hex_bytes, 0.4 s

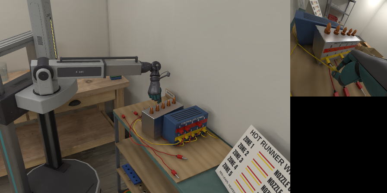R 102 933 1625, 21 98 -5, -24 0 -97, 0, tips 23 39 121, 16 59 122, 7 33 70, -8 28 64, -17 31 57. Base. Camera 1884, 1 48 88, 100 -1 0

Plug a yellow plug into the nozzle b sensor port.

7B394D8557507F6B63FE87D67E6812800800800800800800800800800800800800800800800
